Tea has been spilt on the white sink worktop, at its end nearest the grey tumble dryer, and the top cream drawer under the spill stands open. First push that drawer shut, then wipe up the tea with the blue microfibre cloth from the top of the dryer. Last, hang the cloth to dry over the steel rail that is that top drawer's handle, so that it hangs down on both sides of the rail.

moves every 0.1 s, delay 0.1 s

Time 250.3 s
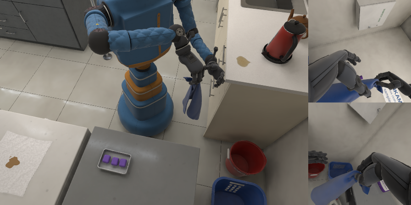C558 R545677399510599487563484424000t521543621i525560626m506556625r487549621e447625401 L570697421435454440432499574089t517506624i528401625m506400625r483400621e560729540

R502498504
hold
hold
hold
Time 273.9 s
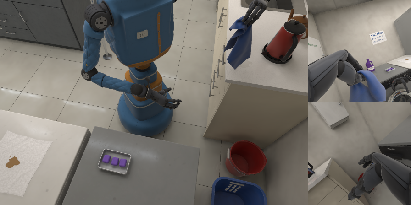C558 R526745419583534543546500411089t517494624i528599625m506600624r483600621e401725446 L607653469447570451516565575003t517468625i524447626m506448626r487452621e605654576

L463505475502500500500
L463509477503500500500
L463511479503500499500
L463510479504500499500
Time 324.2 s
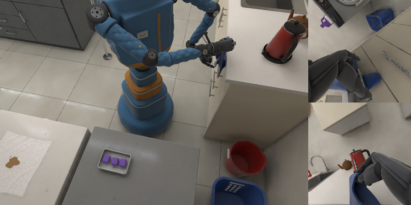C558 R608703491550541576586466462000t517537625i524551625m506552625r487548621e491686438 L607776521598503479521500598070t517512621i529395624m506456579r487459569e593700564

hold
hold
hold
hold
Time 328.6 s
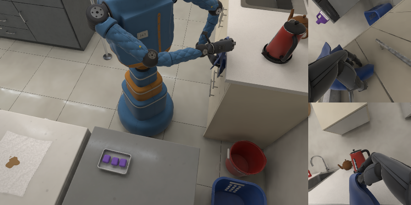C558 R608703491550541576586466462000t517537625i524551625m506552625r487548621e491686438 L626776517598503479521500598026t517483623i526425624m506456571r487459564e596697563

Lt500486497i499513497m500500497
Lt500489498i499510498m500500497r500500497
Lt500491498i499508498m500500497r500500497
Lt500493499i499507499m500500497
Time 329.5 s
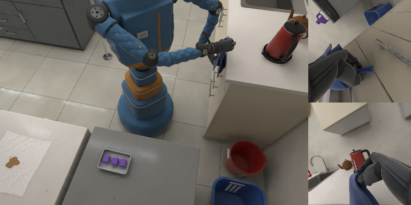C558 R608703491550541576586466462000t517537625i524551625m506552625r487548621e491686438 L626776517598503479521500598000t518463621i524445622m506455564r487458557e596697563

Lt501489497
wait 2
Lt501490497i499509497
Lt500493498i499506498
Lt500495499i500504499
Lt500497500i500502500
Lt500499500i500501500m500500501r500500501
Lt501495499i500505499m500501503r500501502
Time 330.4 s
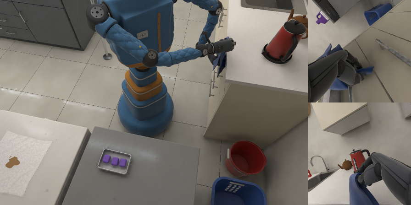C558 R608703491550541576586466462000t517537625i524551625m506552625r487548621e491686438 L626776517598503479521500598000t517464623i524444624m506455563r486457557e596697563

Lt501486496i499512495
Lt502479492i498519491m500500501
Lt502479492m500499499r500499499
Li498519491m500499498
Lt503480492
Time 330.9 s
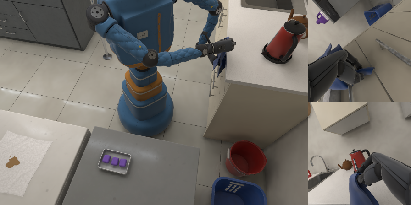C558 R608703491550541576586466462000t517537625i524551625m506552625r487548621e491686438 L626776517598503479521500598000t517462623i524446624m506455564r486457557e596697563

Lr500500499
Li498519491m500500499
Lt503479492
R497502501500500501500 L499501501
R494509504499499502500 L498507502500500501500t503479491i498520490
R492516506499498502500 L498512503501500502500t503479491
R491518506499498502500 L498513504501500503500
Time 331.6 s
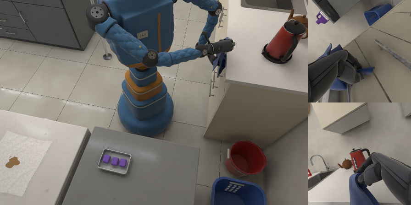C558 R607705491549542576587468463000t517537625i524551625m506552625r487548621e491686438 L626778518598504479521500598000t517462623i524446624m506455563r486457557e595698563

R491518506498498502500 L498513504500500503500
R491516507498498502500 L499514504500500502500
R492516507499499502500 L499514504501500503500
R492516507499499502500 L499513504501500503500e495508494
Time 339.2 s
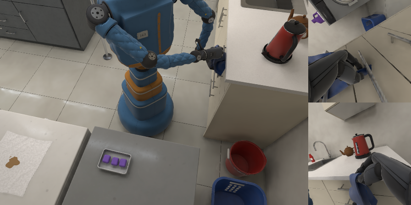C558 R599727499539551576592474471000t517537625i524551625m506552625r487548621e489692441 L626797522596517479521500598000t516463622i524445624m506456566r487458559e587710558

Lt501523501i502477501m500500506r500501508
Lm500500506r500501505
Lt500506500i500495500
hold
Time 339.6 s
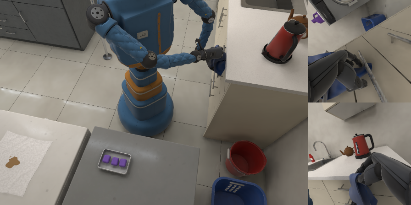C558 R599727499539551576592474471000t517537625i524551625m506552625r487548621e489692441 L626797523596517479521500598029t517485624i526422625m506456574r487460566e587710558

Li500501500
hold
L498498501t500502500i500498500
L491497503499500498500t500504500i500496500
L485496505499500497500t500503500i500497500
L482496505499500496500t500506500i501494500
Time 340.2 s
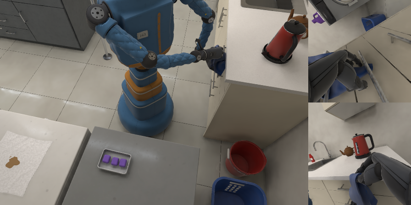C558 R600727499539551576592474471000t517537625i524551625m506552625r487548621e489692441 L625797523596516479521500598031t517486624i526421625m506456575r487460567e586710559

L483495506499500496500t500503500i500497500
L484492506499500495500t500507500i501493500
L485488506499500495500t500502500i500498500
L485485506499500495500t500507500i501494500
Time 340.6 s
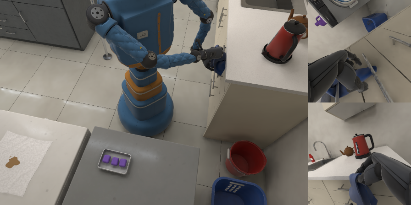C558 R599727499539551576592474471000t517537625i524551625m506552625r487548621e489692441 L618795525597510479521500598039t517491624i527416625m506456575r487460567e584711561

L488484505499500495500t500509500i501492500
L493490503t500508500
hold
L499498500500500499500
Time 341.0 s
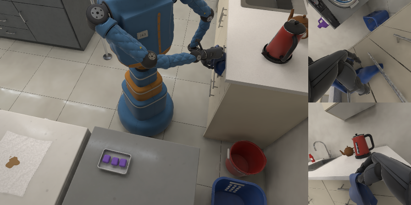C558 R599727499539551576592474471000t517537625i524551625m506552625r487548621e489692441 L613789527598504479521500598054t517501624i528406625m506456575r487460567e585710563

hold
hold
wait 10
R498497500e501504498 Le505501499
Re501507495 L499497501e509502500
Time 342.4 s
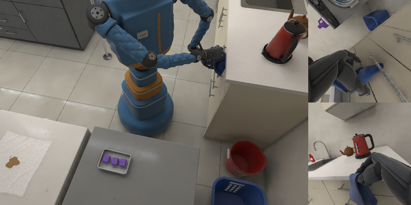C558 R599727499539551576592474471000t517537625i524551625m506552625r487548621e489693441 L613789527598503479521500598054t517502624i528406625m506456575r487460567e586710563

Re501509493 L499497500e511502502
Re502510493 Le511503504
Re502512492 Le511504504
Re502513492 Le512504504
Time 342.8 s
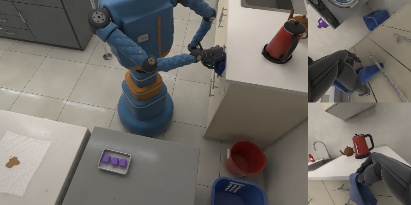C558 R599727499539551576592474471000t517537625i524551625m506552625r487548621e489696438 L613789527598504479521500598054t517502624i528406625m506456575r487460567e589710564

Re503514491 Le512504504
Re503514491 Le511504505
Re504514492 Le510504505
Re504513492 Le510505504
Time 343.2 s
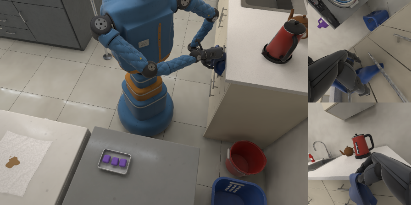C558 R599727499539551576592474470000t517537625i524551625m506552625r487548621e490705433 L613789527598504479521500598054t517502624i528406625m506456575r487460567e596712566

R499498501e505512493 Le509505503
R499499501e504510494 L499499501e507504503
Re504508495 Le505504502
Re503506496 L499499500e504503501
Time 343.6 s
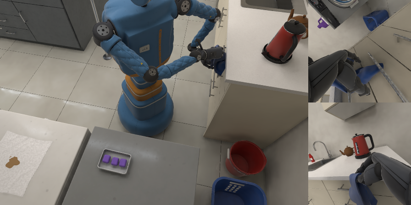C558 R600727499539551576592474471000t517537625i524551625m506552625r487548621e491710430 L613789527598503479521500598054t517502624i528406625m506456575r487460567e599714568

R498499500 Le502503501
hold
hold
hold
hold
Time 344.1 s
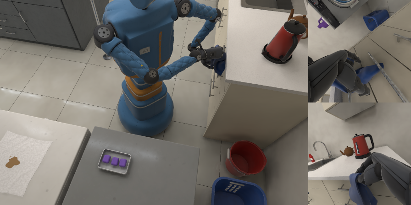C558 R599727499539551576592474471000t517537625i524551625m506552625r487548621e492711430 L613789527598503479521500598054t517502624i528406625m506456575r487460567e600714568

hold
hold
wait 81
L505499493t500502500i500498500
L511500487t500503500i500497500
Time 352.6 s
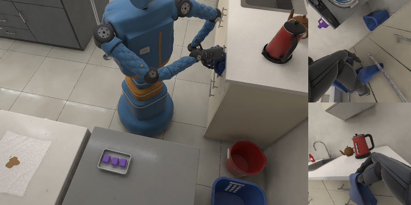C558 R599727499539551576592474471000t517537625i524551625m506552625r487548621e492711430 L613790527598503479521500598054t517502624i528406625m506456575r487460567e600714568

L513499486t500504500i500495500
L513498487
L513494491
L513491494
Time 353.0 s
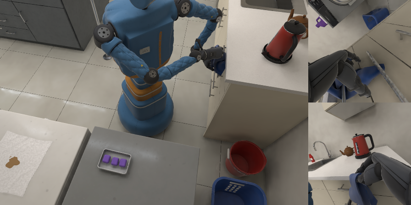C558 R600727499539551576592474471000t517537625i524551625m506552625r487548621e492711430 L620790521598503479521500598061t516506624i528401625m506456575r487460567e601713567

L511490496
L510489497
L507486497
L504483498
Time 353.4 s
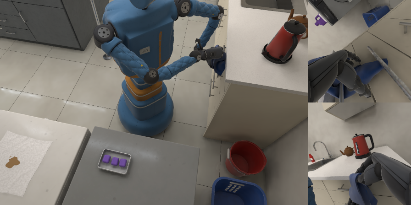C558 R600727499539551576592474471000t517537625i524551625m506552625r487548621e492711430 L625785519598503479521500598061t516506624i528401625m506456575r487460567e603707569

L502482500
L501483500
L500489500
hold
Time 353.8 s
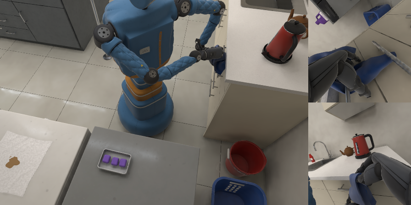C558 R599727499539551576592474471000t517537625i524551625m506552625r487548621e492711430 L626779519598504479521500598061t516506624i528401625m506456575r487460567e604703571

hold
Lt501497500i500503500
Lt500492500i499509500
Lt500489500i499512500
Lt500490500i499512500
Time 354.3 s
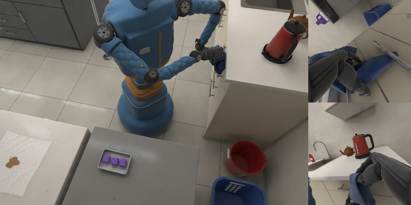C558 R599727499539551576592474471000t517537625i524551625m506552625r487548621e492711430 L626779519598503479521500598050t517499624i528409625m506456575r487460567e604702571

Lt500490500i499512500
Lt500489500i499512500
Lt500490500i499512500
Lt500491500i499510500
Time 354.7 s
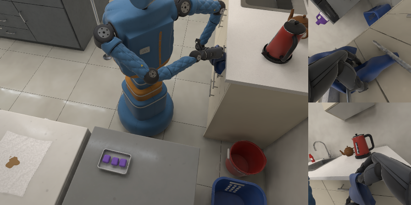C558 R599727499539551576592474471000t517537625i524551625m506552625r487548621e492711430 L626779519598503479521500598030t517486624i526424625m506456575r487460567e604702571

Lt500493500i499505500
Lt500493500i500504500
Lt500495499i499510498m500500499r500500499
Lt501486497i498520495m500500497r500500497
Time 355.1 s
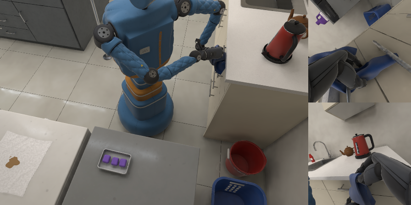C558 R599727499539551576592474471000t517537625i524551625m506552625r487548621e492711430 L626779519598503479521500598019t517479624i526430625m506456575r487460567e604702571

Lt501482495i498523493
Lt501489497i499512496m500500497r500500497
Lt501496499i500504499m500500497r500500497
Lt500499500i500501501m500500497r500500497
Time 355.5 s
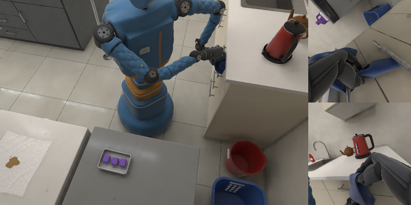C558 R599727499539551576592474471000t517537625i524551625m506552625r487548621e492711430 L626779519598503479521500598004t517471622i524445622m506456571r487460563e604702571

Lt500500501i500500501m500500497r500500497
Li500500501m500500497
Lt501494499i500505499r500499499
Lt502485496i499514495
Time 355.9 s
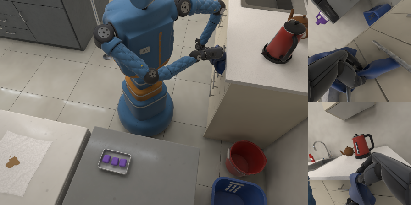C558 R599727499539551576592474471000t517537625i524551625m506552625r487548621e492711430 L626779519598503479521500598006t517473623i524444624m506456567r487460560e604702571

Lt502478493i498520491m500500499r500499499
Lm500500498r500499498
Lt502479493i499518491m500500497
Lr500499498
Lt502479493
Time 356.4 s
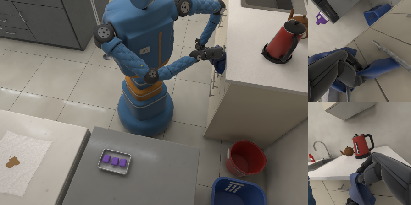C558 R599727499539551576592474471000t517537625i524551625m506552625r487548621e492711430 L626779519598503479521500598002t517470623i524447623m506456565r487458558e604702571

Li498519491m500499499r500499499
hold
Lt502478493
Li498520491
hold
Lt502477492i498521490
Lt502476492
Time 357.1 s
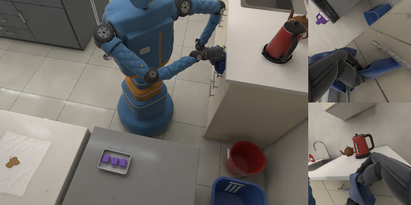C558 R599727499539551576592474471000t517537625i524551625m506552625r487548621e492711430 L626779519598503479521500598003t517471623i524448624m506455563r486457557e604702571

Li498521490
hold
Lt503475491i498521489
Li498522489
Lt503474491
hold
hold
Lt503473491
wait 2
Li498523489
hold
Li498523488
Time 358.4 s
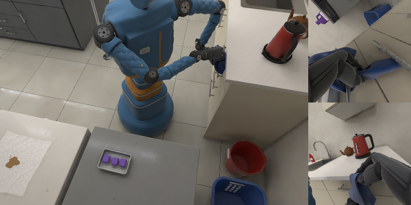C558 R599727499539551576592474471000t517537625i524551625m506552625r487548621e492711430 L626779519598503479521500598002t516471624i524449625m506455563r486457557e604702571

Lt504472491i498523488
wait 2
Lt504472490i498524488
hold
Lt504472490
R498500501 L499499500t504471490i498525487
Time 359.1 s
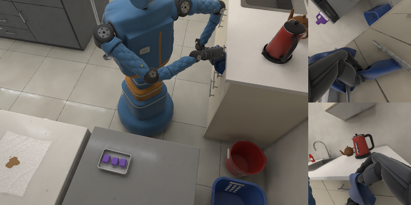C558 R599727499539551576592474471000t517537625i524551625m506552625r487548621e492711430 L626779519598503479521500598002t515470624i524450625m506455563r486457557e604702571

R495508506 L499505502500500501500
R492516511 L499512504500500502500
R492520514500499500500 L499515505501500503500
R492520514e495520513 L499516505501500503500
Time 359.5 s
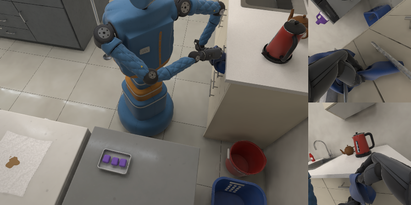C558 R598731501539551576592474471000t517537625i524551625m506552625r487548621e490716432 L626782520598505479521501598002t515470624i524450625m506455563r486457557e603704570

R492520514500498500500e495520513 L499516506501500503500
R492520514500498500500e496516513 L499515505501500503500
R492519515499498501500e497513513 L500514505501500504500
R492519516499497501500e498511514 L499514505501500504500
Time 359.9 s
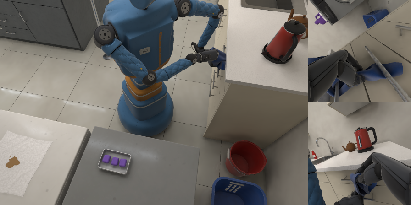C558 R595741508537551577593474473000t517537625i524551625m506552625r487548621e488724437 L626789522597509478522500598002t515470624i524450625m506455563r486457557e602708569

R493520516499497501500e499509514 L499515506501499504500
R494519515499498501500e500506512 L500514506502499504500
R495510510499498501500e501502507 L500508503501500503500
Re501499501
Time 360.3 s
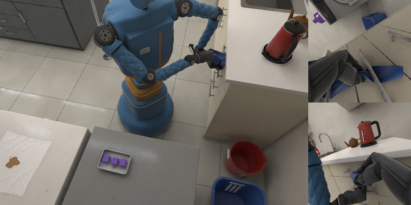C558 R593750514533553578594475477000t517537625i524551625m506552625r487548621e487729443 L627796524597516479521500598001t515470624i524449625m506455563r486457557e601712568

R498498500500500500500 L499499500
hold
hold
hold
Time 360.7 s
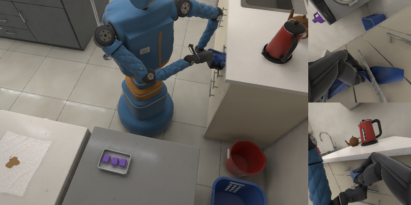C558 R592751515533554578594476477000t517537625i524551625m506552625r487548621e487729444 L627797524596517479521501598001t515470624i524449625m506455563r486457557e601712567

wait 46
Lt503481494i499513494m500501503r500501502
Lt502501499i501489501m500502507r500501505
Lt502515499i502474500m500501507r500503507
Lt502518500i502475500m500501508r500502507
Lt502518499i502478497m500500506r500501505
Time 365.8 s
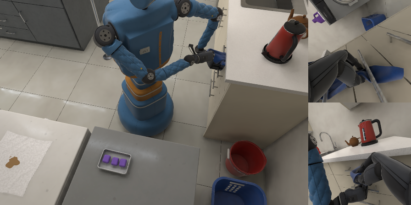C558 R592751515533554578594476477000t517537625i524551625m506552625r487548621e487729444 L627797524596517479521501598009t516473624i525438626m506457569r487459561e601712567

Lt501507500i501492499r500500503
Lt500501500i500498500
L498498501t499500500i500500501
L492497502t499502500i500498500
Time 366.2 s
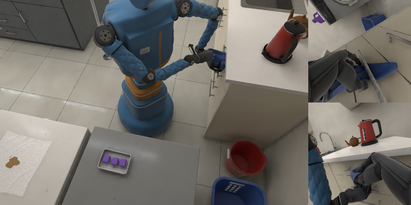C558 R592751515533554578594476477000t517537625i524551625m506552625r487548621e487729444 L627797524596517479521500598034t517488624i527419625m506457575r487460566e601712567

L486496504t500502500i500498500
L483496505t500506500i500495500e500501498
L482497506t500503500i500498500
L481497506500500500500t500507500i501493500
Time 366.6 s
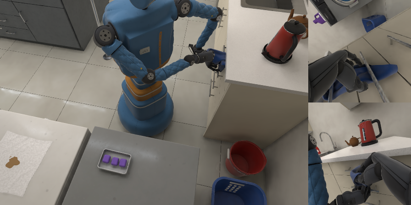C558 R592751515533554578594476477000t517537625i524551625m506552625r487548621e487729444 L622797526596517479521500598037t517490624i527417625m506457575r487460567e601712568

L480498510t500502500i500498500
L477499515500500501500t500507500i500493500
L475499520500500502500t500503500i500498500
L476498524501501502500t500507500i501493500
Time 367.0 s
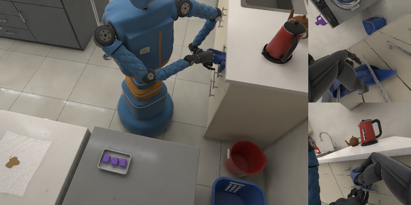C558 R592751515533554578594476477000t517537625i524551625m506552625r487548621e487729444 L613796530596518479521500598045t517496624i527412625m506457575r487460567e600714569

L479496527501503502500t500503500i500497500
L484493531501505501500t501507500i501493500
L487490535500508501500t500503500i500497500
L490487539500510502500t500507500i500493500e496486519
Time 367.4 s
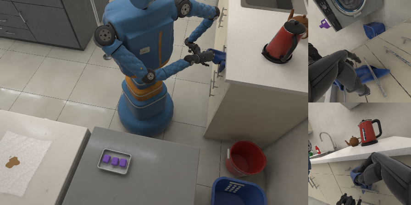C558 R592751515533554578594476477000t517537625i524551625m506552625r487548621e487729444 L604795544594521474527500596057t517504624i528404625m506457575r487460567e597712574

L493485541501511502500t500503500i500497500
L494485541501511502500t500505499i500495499
L494486537501510502500
L496491523500506501500e496495509
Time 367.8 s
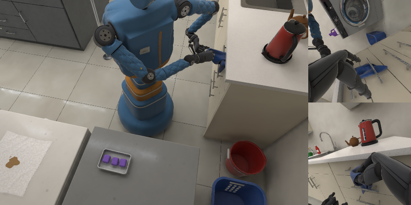C558 R592751515533554578594476477000t517537625i524551625m506552625r487548621e487729444 L600790559588525460541500591063t517508623i528401626m506457575r487460567e596707580

L498496507500502500500
hold
L500499500
hold
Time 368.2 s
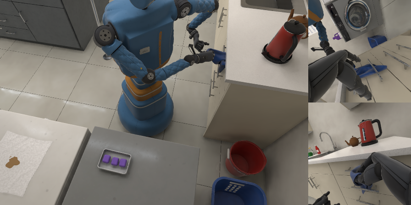C558 R592751515533554578594476477000t517537625i524551625m506552625r487548621e487729444 L599788565586526456546500589066t517511623i529399625m506457575r487460567e596706582

hold
Re504494497
Re506490494
Re506489494
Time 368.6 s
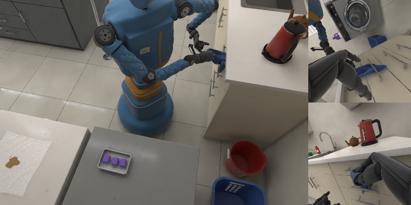C558 R592751515533554578594476477000t517537625i524551625m506552625r487548621e488727442 L600788565586526456546500589066t517511623i529399625m506457575r487460567e595706582

Re506490496
R498503500499500500500
R497510500496499500500
R497515500494498500500
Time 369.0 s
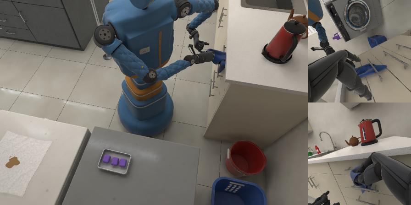C558 R592753515532556577594475479000t517536625i524551625m506552625r487548621e489725441 L600788565586526456546500589066t517511623i529399625m506457575r487460567e595706582

R497516500494498499500
R496516500494498499500
R496516500493498499500
R497516500493498500500
